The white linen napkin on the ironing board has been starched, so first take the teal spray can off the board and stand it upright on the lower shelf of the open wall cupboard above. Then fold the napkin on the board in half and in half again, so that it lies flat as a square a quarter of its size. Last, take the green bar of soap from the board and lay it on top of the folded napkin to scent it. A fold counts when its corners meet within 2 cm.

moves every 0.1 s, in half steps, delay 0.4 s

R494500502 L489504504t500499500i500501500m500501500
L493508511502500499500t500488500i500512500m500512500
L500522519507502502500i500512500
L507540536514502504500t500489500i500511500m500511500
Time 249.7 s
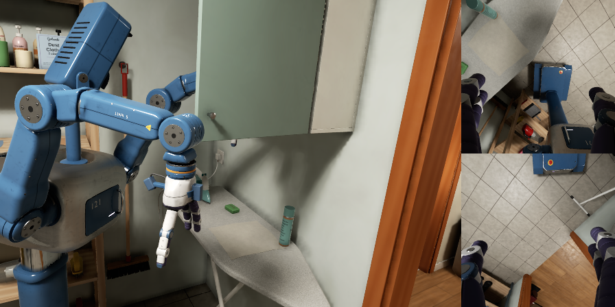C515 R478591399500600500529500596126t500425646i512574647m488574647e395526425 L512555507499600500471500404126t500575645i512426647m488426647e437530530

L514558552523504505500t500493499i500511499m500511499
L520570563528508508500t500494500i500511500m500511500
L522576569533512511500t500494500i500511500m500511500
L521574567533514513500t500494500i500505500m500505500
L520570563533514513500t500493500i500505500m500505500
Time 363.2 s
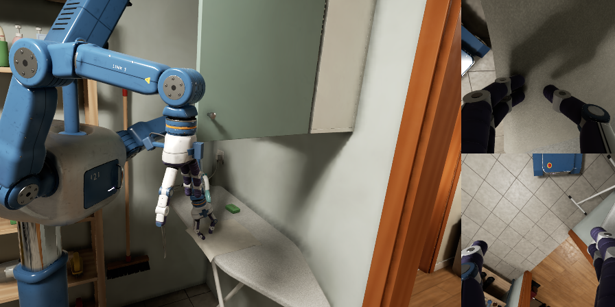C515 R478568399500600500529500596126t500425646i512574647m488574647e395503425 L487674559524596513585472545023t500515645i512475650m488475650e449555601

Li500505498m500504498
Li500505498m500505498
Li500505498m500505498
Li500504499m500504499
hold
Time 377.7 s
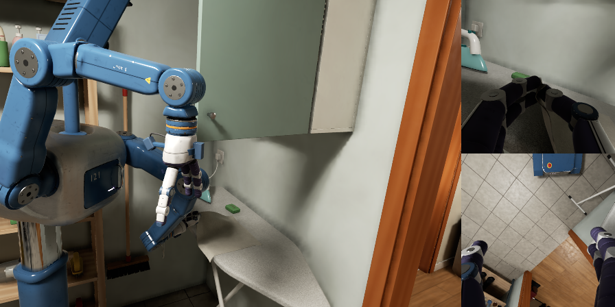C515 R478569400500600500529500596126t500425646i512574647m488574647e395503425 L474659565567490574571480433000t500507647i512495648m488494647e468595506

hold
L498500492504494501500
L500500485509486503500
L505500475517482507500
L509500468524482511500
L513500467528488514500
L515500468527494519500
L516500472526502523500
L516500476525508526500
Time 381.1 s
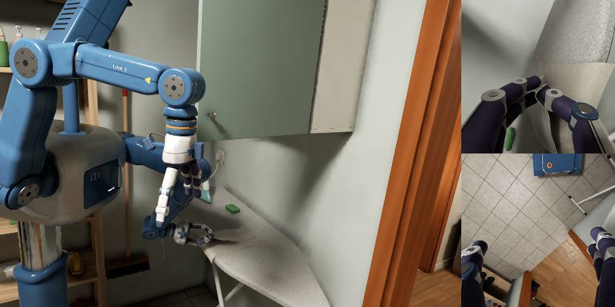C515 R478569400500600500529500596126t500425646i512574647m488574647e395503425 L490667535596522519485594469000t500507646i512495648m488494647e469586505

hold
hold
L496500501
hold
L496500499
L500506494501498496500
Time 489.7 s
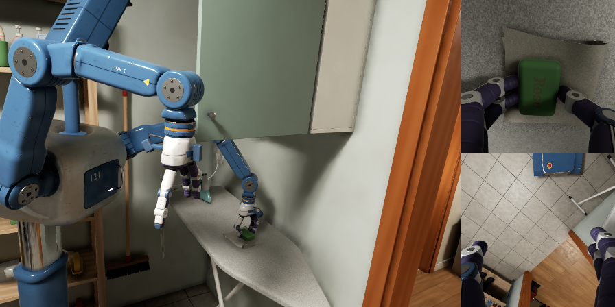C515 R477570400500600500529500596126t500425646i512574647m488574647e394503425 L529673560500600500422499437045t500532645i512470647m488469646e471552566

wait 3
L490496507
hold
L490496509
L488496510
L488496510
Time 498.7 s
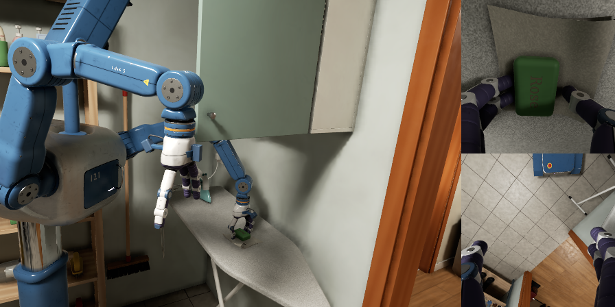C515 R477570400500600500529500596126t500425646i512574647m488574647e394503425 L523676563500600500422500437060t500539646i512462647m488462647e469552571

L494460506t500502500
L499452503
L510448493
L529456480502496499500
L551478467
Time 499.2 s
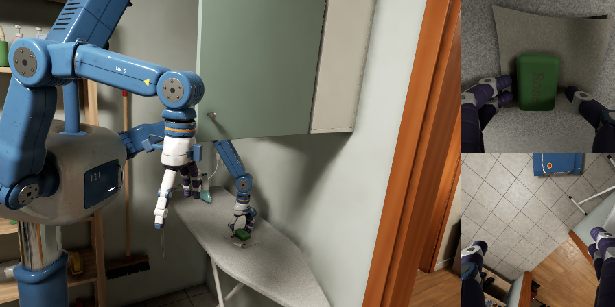C515 R477570400499600500529500596126t500425646i512574647m488574647e394503425 L524672564499600500422500437069t500544646i512457647m488457647e467549573

L564496457501496502500
L566502450500496500500
L562506449
L551516450500498500500
L531526452499498504500
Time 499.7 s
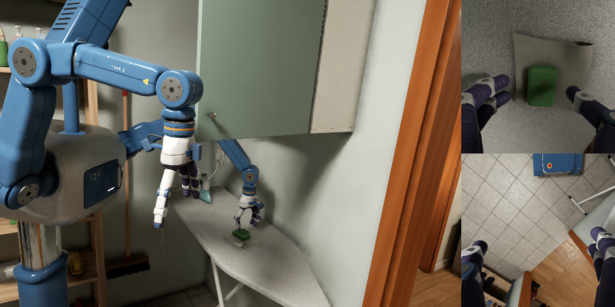C515 R477569400500600500529500596126t500425646i512574647m488574647e394503425 L533663558499600501423500436072t500545646i512456647m488456647e471549561

L515530460500498506500
L504526472
L483520485499500504500
L469516495
hold
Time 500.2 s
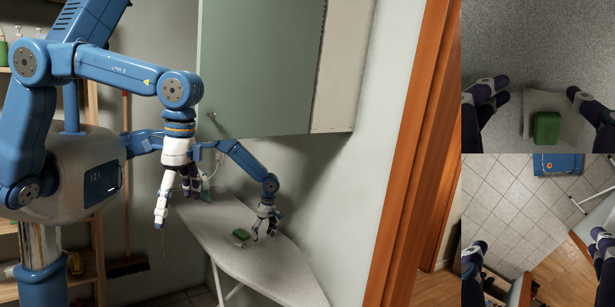C515 R477570400500600500529500596126t500425646i512574647m488574647e394503425 L549668544497600501424498435072t500545646i512456647m488456647e478567545

hold
hold
hold
L448508514502500508500t500498500i500501500m500502500
L441494527501502504500t500494499i500504499m500504499
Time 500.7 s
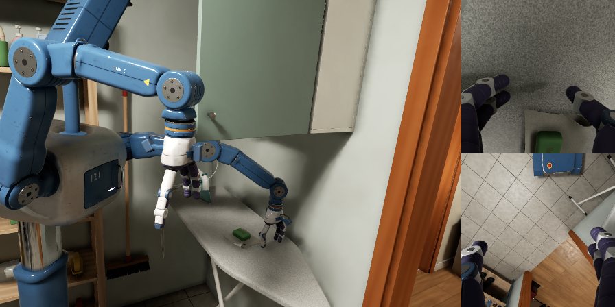C515 R477570400500600500529500596126t500425646i512574647m488574647e394503425 L554669540498600500424499435072t500545646i512456647m488456647e478572543

L435478541500504500500t500499500i500501500m500501500
L425474555500504500500t500494500i500505500m500505500
L414484560t500501500i500501500m500501500
L414494560
L424496564m500499500
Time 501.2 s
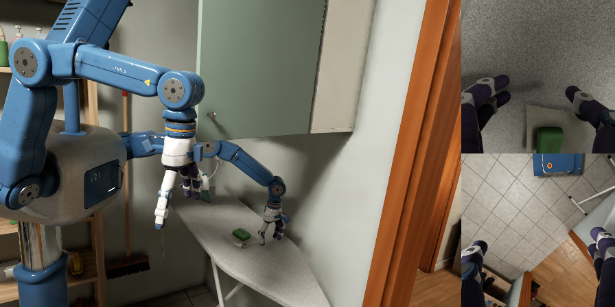C515 R478570400499600500529500596126t500425646i512574647m488574647e394503425 L551666543500600500423500436067t500542645i512458647m488458646e477561548

L424498564t500500501i500501500m500500501
L435514554503500503500t500499500i500501500m500501500
L450530541m500501500
L469540527t500496499i500503499m500503499
L486540515t500499500i500501500m500501500
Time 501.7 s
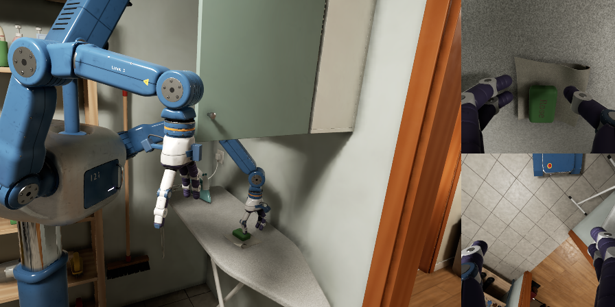C515 R477570400499600500529500596126t500425646i512574647m488574647e394503425 L532664557500600500422500437066t500542645i512459647m488459646e468547567

L492530507t500495500i500504500m500504500
L493516504t500501500i500500501m500500501
L491504505t500501500
Li500499500m500499500
L492496507
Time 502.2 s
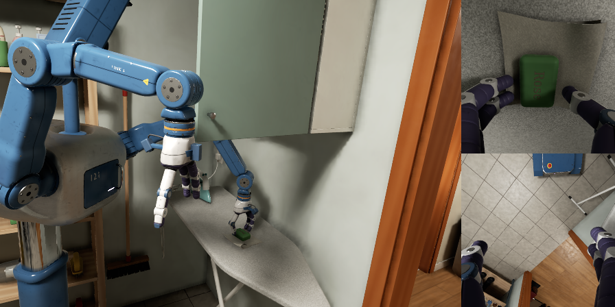C515 R477570400500600500529500596126t500425646i512574647m488574647e394503425 L524673564499600500422499438061t500539645i512461646m488461646e469552571

Lt500495500i500505499m500505499
Lm500505500
Li500505500m500505500
Lt500495500i500505500m500505500
Lt500495500i500505500m500505500
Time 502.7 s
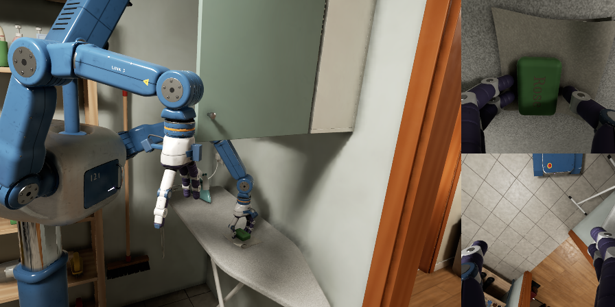C515 R477570400500600500529500596126t500425646i512574647m488574647e394503425 L524675564499600500422499438060t500539645i512462647m488462647e469553570

Lt500495500i500505500m500505500
Lt500499500i500501500m500501500
Lt500495499i500504499m500504499
Lt500490498i500507499m500507499
Lt500487497i500509498m500510498
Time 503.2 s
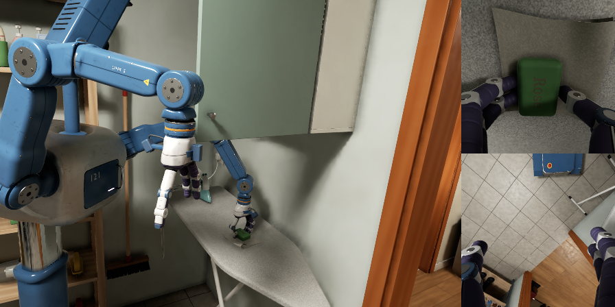C515 R477570400500600500529500596126t500425646i512574647m488574647e394503425 L524675564499600500422499438047t500533646i512468647m488469647e469553570

Lm500509498
Li500509498
Lm500509498
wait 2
L490490507
L488486508
L488482508
L487480511
L487478511
L487476511
L490474507
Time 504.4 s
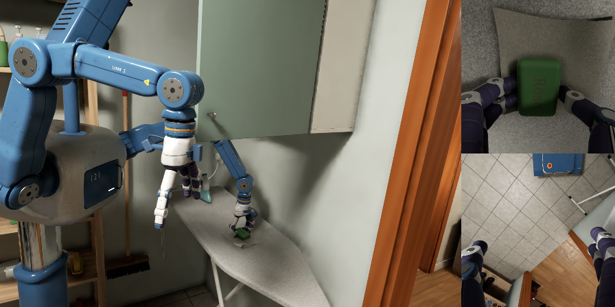C515 R477570400499600500529500596126t500425646i512574647m488574647e394503425 L524674564499600500422499438045t500532645i512469646m488469647e468551571

L492472502
L500476492
L505484484
L508496479
L509502476
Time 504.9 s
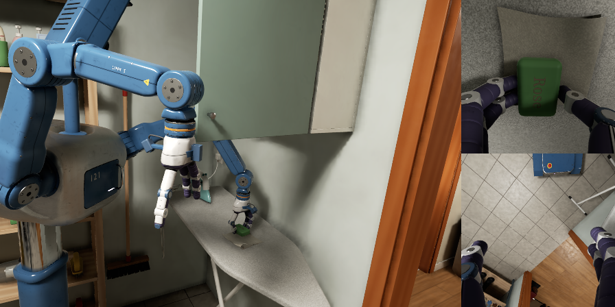C515 R477570400500600500529500596126t500425646i512574647m488574647e394503425 L523669564499600500422500438045t500532645i512469646m488469647e466548574

L507504481
L503504489
L497502497
hold
hold
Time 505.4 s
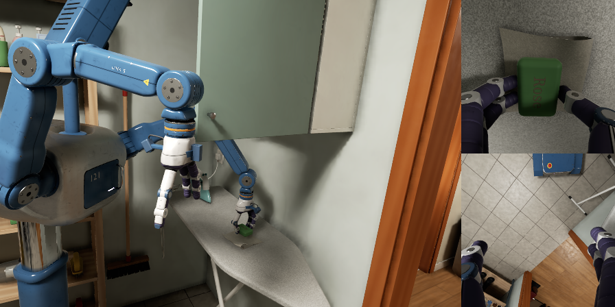C515 R477570400500600500529500596126t500425646i512574647m488574647e394503425 L527668558499600501422500438045t500532645i512469646m488469647e469548566

hold
hold
L490502507
L486508509
L484510509
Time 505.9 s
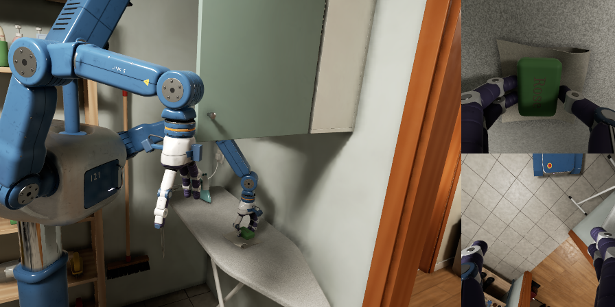C515 R477570400500600500529500596126t500425646i512574647m488574647e394503425 L528669556499600500422499438045t500532645i512469646m488469647e470549564

L484508509
L482506510
L483504512
L483502512
L483502512
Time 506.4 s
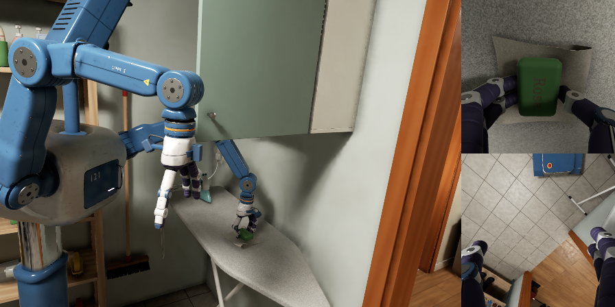C515 R477570400500600500529500596126t500425646i512574647m488574647e394503425 L526672557499600500422499438045t500532645i512469646m488469647e470550565

hold
L488496508
L490496507
hold
hold
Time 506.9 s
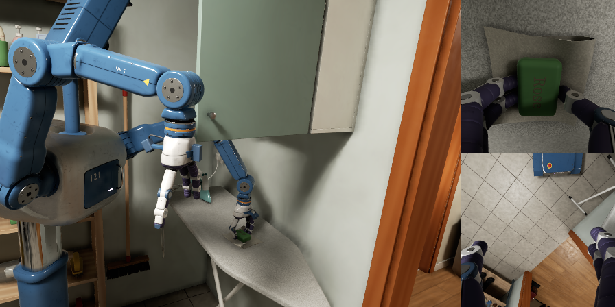C515 R477570400500600500529500596126t500425646i512574647m488574647e394503425 L524674558499600500422499438045t500532645i512469646m488469647e470551567

hold
L490496507
L486498509
L484498509
L484498509
L487496511
L487496511
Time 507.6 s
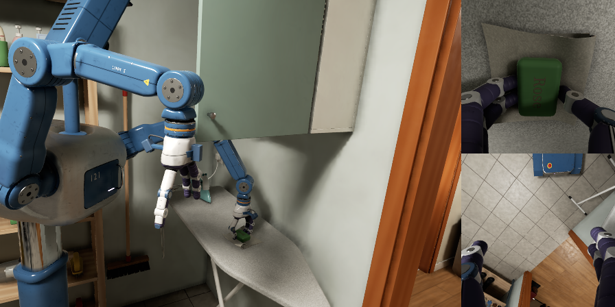C515 R477570400500600500529500596126t500425646i512574647m488574647e394503425 L523674559499600500422499438045t500532645i512469646m488469647e470551567

L488496508
L488496508
hold
hold
hold
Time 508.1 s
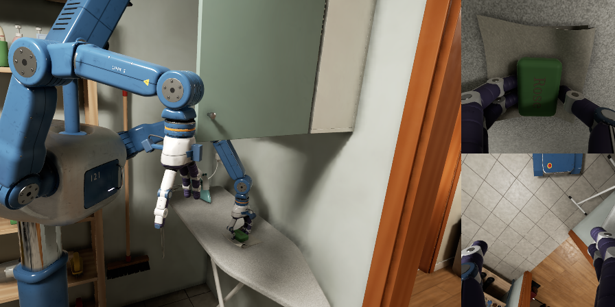C515 R477570400500600500529500596126t500425646i512574647m488574647e394503425 L522675559499600500422499438045t500532645i512469646m488469647e469550569

L492496507
L492498507
hold
L492498507
hold
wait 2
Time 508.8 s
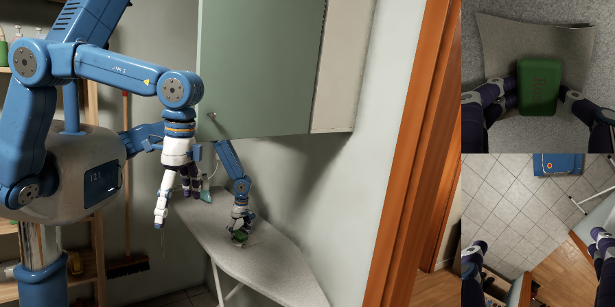C515 R477570400500600500529500596126t500425646i512574647m488574647e394503425 L521675560499600500422499438045t500532645i512469646m488469647e469551569

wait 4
L492496507
L495496510
L497496511
L500496513
L500496515
L500496515
L500496513
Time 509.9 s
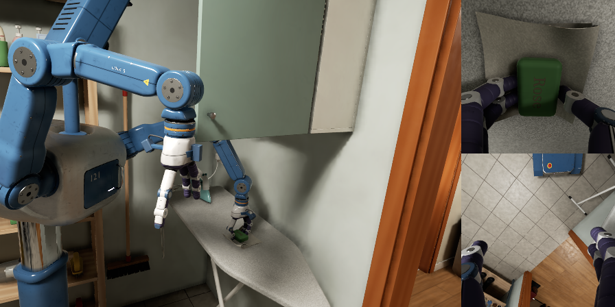C515 R477570400500600500529500596126t500425646i512574647m488574647e394503425 L522675560499600500422499438045t500531645i512469646m488469647e469551569

L499496511
hold
L494494508
hold
hold
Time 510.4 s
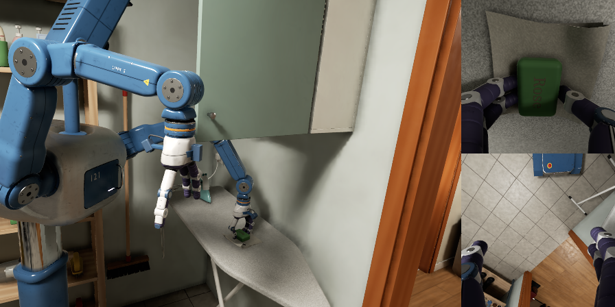C515 R477570400500600500529500596126t500425646i512574647m488574647e394503425 L524675562499600500422499438045t500532645i512469646m488469647e470552569

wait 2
L492496507t500490498i500507499m500508499
Lt500498500i500501500m500501500
Lt500506500i500494500m500493500
Lt500509500i500491500m500491500
Lt500510500i500491500m500491500
Lt500506500i500494500
Lt500502500i500498500m500498500
hold
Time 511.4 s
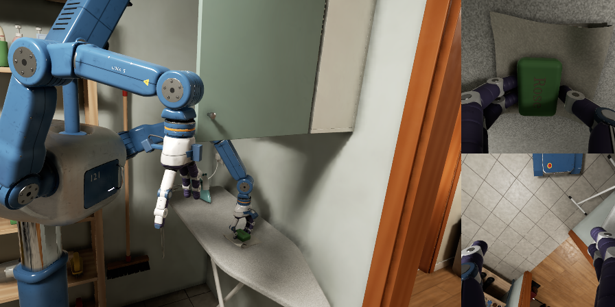C515 R477570400500600500529500596126t500425646i512574647m488574647e394503425 L524675562499600500422499438051t500534646i512467646m488467647e470552569

L491488505t500503500i500496500m500496500
L491474505
L491454505t500503500
L493432504
L492422496
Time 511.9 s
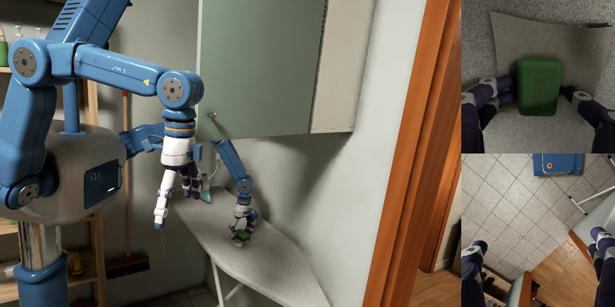C515 R477570400500600500529500596126t500425646i512574647m488574647e394503425 L524675562499600500422499438065t500542646i512460646m488459647e469552569

L492422480
L492426463
L495436449
L495446449
L495456458
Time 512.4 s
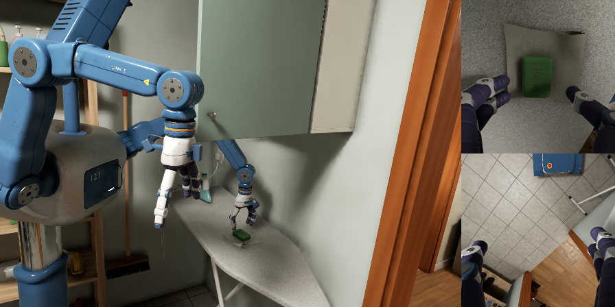C515 R477570400500600500529500596126t500425646i512574647m488574647e394503425 L524659559500600500422500438071t500545646i512456646m488456647e464542572

L494470473500498500500
L494482489
L494490500
hold
hold
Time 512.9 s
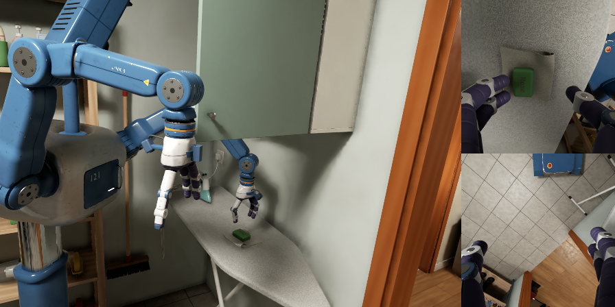C515 R477570399499600500529500596126t500425646i512574647m488574647e394503425 L525646547499600501422500437071t500545646i512456646m488456647e461532563

hold
hold
L494498506
hold
hold
hold
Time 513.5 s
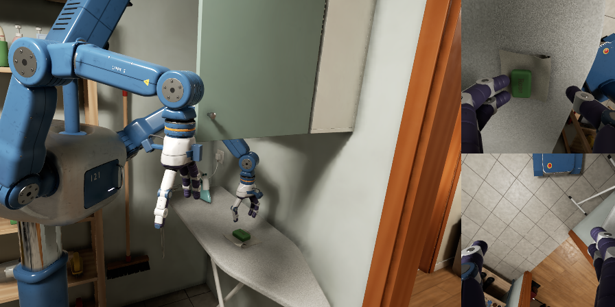C515 R477570400500600500529500596126t500425646i512574647m488574647e394503425 L525645546499600501422500437071t500545646i512456646m488456647e461532563

hold
hold
hold
hold
hold
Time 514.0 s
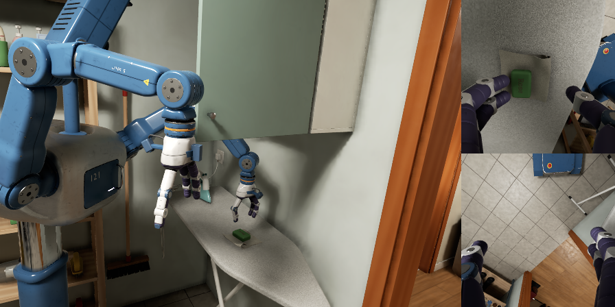C515 R477570400500600500529500596126t500425646i512574647m488574647e394503425 L525645546499600501422500437071t500545646i512456646m488456647e461532562

hold
hold
hold
hold
hold
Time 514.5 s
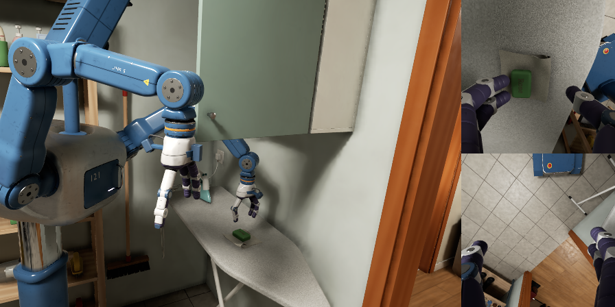C515 R477570400500600500529500596126t500425646i512574647m488574647e394503425 L525645546499600501422500437071t500545646i512456646m488456647e461532562

done
